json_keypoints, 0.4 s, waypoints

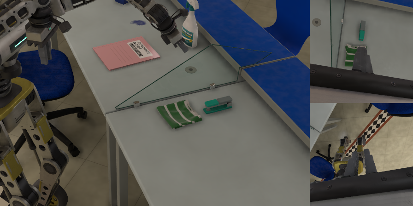R 330 -160 558, 0 1 -100, 16 -99 -1, 15. L 595 390 346, 44 36 -82, 64 -77 0, 0. Camera 1048 -1122 1346, -27 72 -63, 92 38 4
{"right": {"points": [330.5, -161.0, 678.2, 327.3, -143.0, 558.3, 332.8, -177.7, 558.1]}, "left": {"points": [542.6, 346.7, 444.3, 601.6, 382.8, 345.7, 588.7, 398.1, 345.7]}}

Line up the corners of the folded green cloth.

{"right": {"points": [330.3, -161.0, 583.0, 327.1, -143.1, 463.1, 332.6, -177.7, 462.9]}, "left": {"points": [541.7, 346.6, 348.5, 601.2, 383.2, 250.4, 588.3, 398.5, 250.4]}}
